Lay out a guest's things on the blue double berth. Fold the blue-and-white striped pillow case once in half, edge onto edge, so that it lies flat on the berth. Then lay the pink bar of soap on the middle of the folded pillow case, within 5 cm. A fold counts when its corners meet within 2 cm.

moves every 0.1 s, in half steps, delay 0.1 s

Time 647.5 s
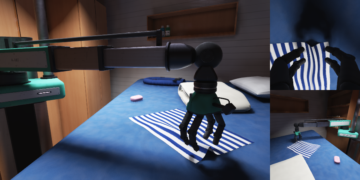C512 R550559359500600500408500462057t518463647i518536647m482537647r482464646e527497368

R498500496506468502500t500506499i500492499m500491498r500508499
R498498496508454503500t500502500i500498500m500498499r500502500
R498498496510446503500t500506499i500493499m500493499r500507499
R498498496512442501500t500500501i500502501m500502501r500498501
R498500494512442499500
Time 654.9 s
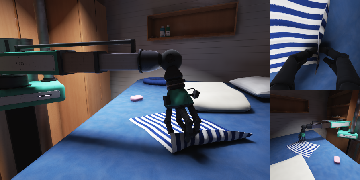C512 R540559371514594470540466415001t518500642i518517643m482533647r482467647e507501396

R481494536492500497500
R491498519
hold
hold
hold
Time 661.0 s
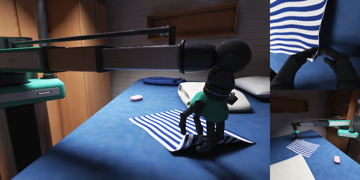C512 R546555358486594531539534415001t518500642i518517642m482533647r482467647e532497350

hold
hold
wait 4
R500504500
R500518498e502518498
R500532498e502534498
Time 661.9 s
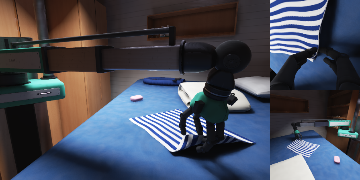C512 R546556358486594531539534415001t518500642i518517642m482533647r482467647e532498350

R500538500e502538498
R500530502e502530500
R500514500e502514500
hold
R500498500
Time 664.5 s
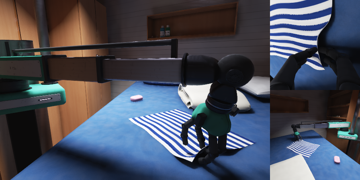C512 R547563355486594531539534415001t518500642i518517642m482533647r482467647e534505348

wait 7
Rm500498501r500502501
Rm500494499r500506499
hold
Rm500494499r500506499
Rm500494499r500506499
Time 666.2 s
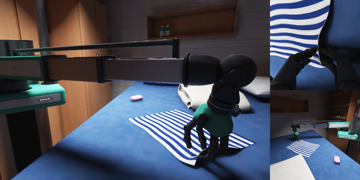C512 R548563355486594531539534415001t518500642i518517642m482521645r482479645e534505347

Rm500494498r500506498
Rm500494498r500506498
Rm500495498r500505498
Rm500495498r500505498
Rm500495498r500505498
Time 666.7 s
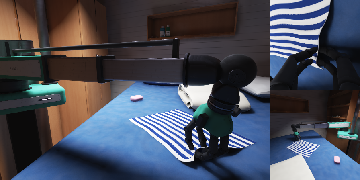C512 R548563355486594531539534415001t518500642i518517642m482512642r482488642e534505347

Rm500495498r500505498
Rm500495497r500505497
Rm500495497r500505497
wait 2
R500498500
R500490500t500508495e502490498
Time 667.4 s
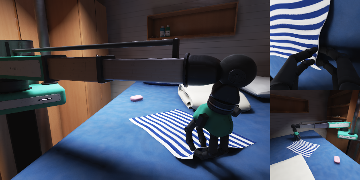C512 R548563355486594531539534415001t518500642i518517642m482509640r482492640e534505347

R500482500e502482498
R500480500e502480498
hold
hold
hold
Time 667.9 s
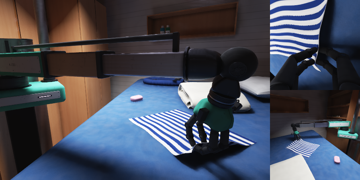C512 R548559355486594531539534415001t518500642i518517642m482509640r482492640e534502347

hold
hold
R498506504492500497500
R495512510483500491500
R493514515475500488500
R491514517469500486500
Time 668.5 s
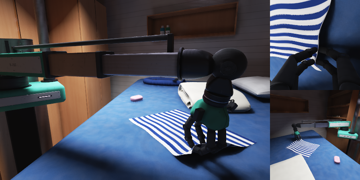C512 R547561356490597522541525412001t518500642i518517642m482509640r482492640e532502352

R491510519467500485500
R490504521466500483500
R488500525467500485500
R485494533467500485500
R483488537467500485500i500494498r500505497
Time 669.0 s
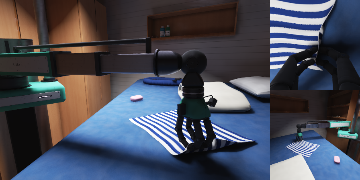C512 R545563361504599491542490410001t518500642i518517642m482509640r482492640e520502374

R479484544467500485500
R474482556473500486500
R471484563479500490500i500494498r500505498
R474488554485500493500
R481494538492500497500
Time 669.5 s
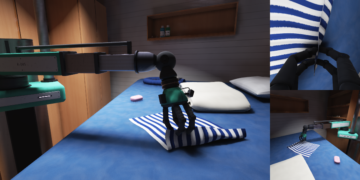C512 R538558375516592465539462416001t518500642i518517642m482509640r482492640e505502400

R489498519
R498500506
hold
hold
hold
hold
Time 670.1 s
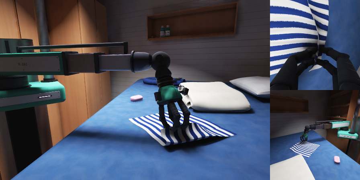C512 R537558379517591463538459417001t518500642i518517642m482509640r482492640e502502407

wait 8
R500498500
R500494500
R500492500
R500494500
hold
hold
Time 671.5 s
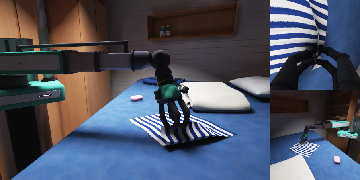C512 R537557379517591463538459417001t518500642i518517642m482509640r482492640e502500407

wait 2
R498500502
R491500517
R483500536
R476500552
R471500561
R469500567
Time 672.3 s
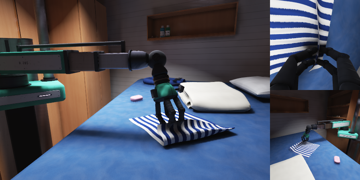C512 R533557386517591463538459417001t518500642i518517642m482509640r482492640e498500413

R467500567
R467500567
R469500567
R469502565
R469502565
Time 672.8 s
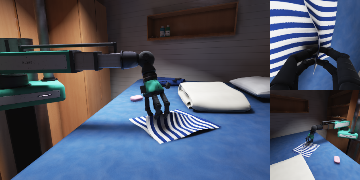C512 R524556405517591463538459417001t518500642i518517642m482509640r482492640e489500429

R469500567
R469500567
R469500565
R469502563
R476502552
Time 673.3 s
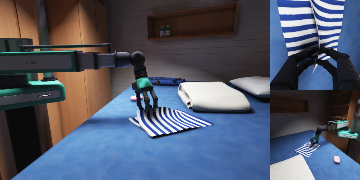C512 R516556423517591463538459417001t518500642i518517642m482509640r482492640e480500445

R485500537
R491500519
hold
hold
hold
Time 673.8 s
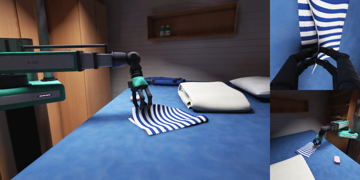C512 R512556432517591463538459417001t518500642i518517642m482509640r482492640e476500452

hold
R500500500
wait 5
R500504500
R500516500e500516500
R500526500e500528500
R500528500e498528500
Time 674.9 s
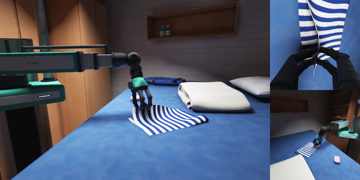C512 R512558432517591463538459417001t518500642i518517642m482509640r482492640e476502452

R500516500e500516500
hold
hold
hold
hold
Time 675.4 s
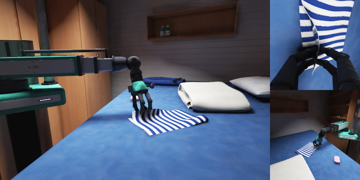C512 R512562432517591463538459417001t518500642i518517642m482509640r482492640e476506452

R490500505
R481500510
hold
R496500502
R500500500
hold
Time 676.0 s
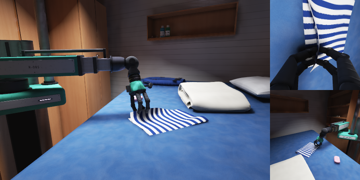C512 R509562433517591463538459417001t518500642i518517642m482509640r482492640e474505453

hold
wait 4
Rt500471505i500507505m500517507r500481508
Rt500459504i500516506m500528508r500470508
Ri500517505
Rt500488500i500509501m500511501r500489501
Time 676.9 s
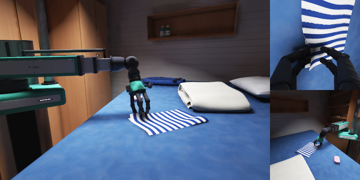C512 R509562433517591463538459417040t518470647i518526647m482527647r482473647e474505453

Rt500504500i500502499m500500499r500501499
Ri500499499
hold
Rm500499500
Rt500501500
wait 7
R500496500
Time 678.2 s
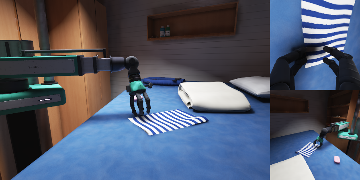C512 R509562433517591463538459417045t518470646i518531647m482531647r482469647e474505453

R500482500e500482500
R500466500e498466500
R500452500e498458502
R500448500e496456504
R500448500e498456502
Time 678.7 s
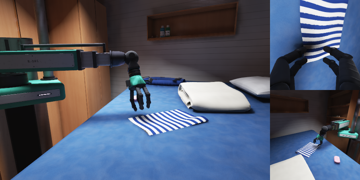C512 R509554433517591463538459417045t518470646i518531647m482531647r482469647e474499453

R500458500e500458498
R500472500e502470496
hold
hold
hold
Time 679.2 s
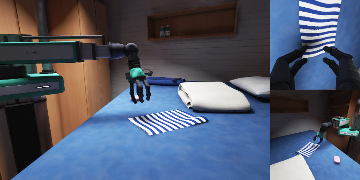C512 R509546433517591463538460417045t518470646i518531647m482531647r482469647e474490453

hold
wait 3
R498504528504498502500t500491500i500508500m500508500r500492500
R497508560508494505500t500483500i500517500m500517500r500483500
R497510589511492509500t500476500i500524500m500524500r500476500
R496512603513492511500t500483500r500482500
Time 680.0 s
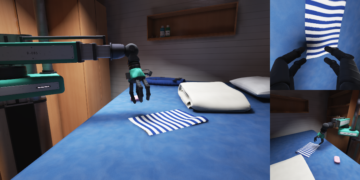C512 R509547440516593466541463417060t518462647i518537647m482537647r482463647e474490457

R495512611515492511500m500510499
R495510611515490509500
R495510611517490509500
R495508611517490511500
R495508611517490511500
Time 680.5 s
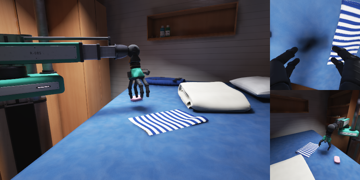C512 R507550470509598480551478417095t518445647i518555647m482555646r482445647e477490476

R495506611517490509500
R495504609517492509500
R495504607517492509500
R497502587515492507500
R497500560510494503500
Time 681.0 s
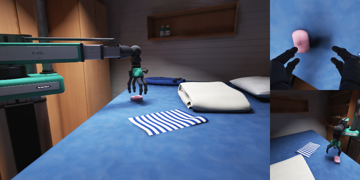C512 R506552502502600495560495420095t518445647i518556647m482555646r482445647e481490495

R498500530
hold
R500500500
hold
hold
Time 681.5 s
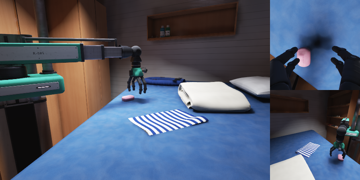C512 R505552510500600500562500421095t518445647i518556647m482555646r482445647e482490500

hold
hold
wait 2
R476500504500504502500
R450500508500510502500
R427498510500516500500
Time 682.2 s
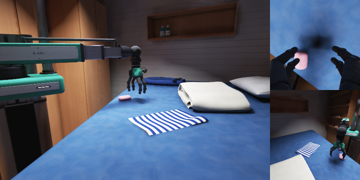C512 R503552511500600500561500421095t518445647i518556647m482555646r482445647e480490500

R417500511500520500500
R427500510500516500500
R450500506500510500500
R474500502500506500500
hold
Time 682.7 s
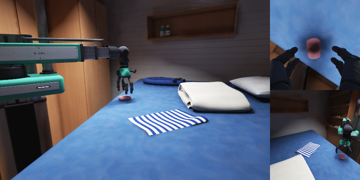C512 R484552513500600500549500413095t518445647i518556647m482555646r482445647e462490501

hold
hold
hold
R500510500e500510500
R500526500e500526500
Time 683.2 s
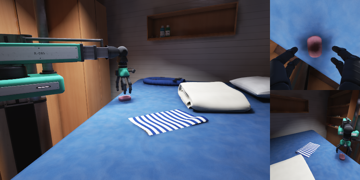C512 R483552513500600500548500412095t518445647i518556647m482555646r482445647e461490501

R500542502e500538500
R500548500e500542500
R500548500e500544498
R500540500e500540498
R500524500e500524500
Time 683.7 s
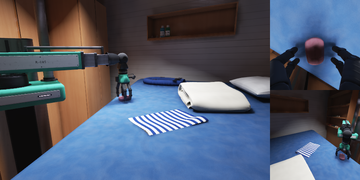C512 R483563513500600500548500412095t518445647i518556647m482555646r482445647e461500501

R500506500
hold
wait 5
Rt500508500i500496500m500494500r500504500
hold
Rt500506500i500496500r500504500
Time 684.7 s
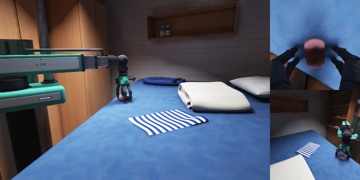C512 R483565513500600500548500412093t518446647i518555647m482554646r482445647e461503501

Rt500501500i500496500m500494500r500504500
Ri500496500m500494500r500504500
Ri500495500r500505500
Rt500502500i500495500m500495500r500505500
Rt500503500i500495500m500495500r500505500
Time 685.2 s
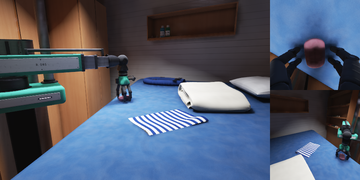C512 R483565513500600500548500412080t518452647i518548647m482545646r482453647e461503501

Rt500503500i500495500m500495500r500505500
Rt500503500i500495500m500495500r500505500
Rt500503500i500495500m500495500r500505500
Rt500504500i500495500m500495500r500505500
Rt500505500i500495500m500495500r500505500
Rt500505500i500495500m500495500r500505500
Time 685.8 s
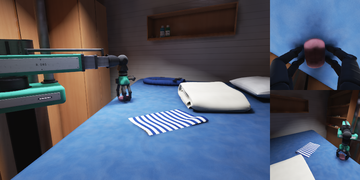C512 R483565513500600500548500412067t518457647i518540647m482537646r482460647e461503501

Rt500505500i500495500m500495500r500505500
Rt500505500i500495500m500495500r500505500
Rt500505500i500495500m500499500r500505500
Rt500505500i500495500r500500499
Rt500501500i500499500m500498500r500501500
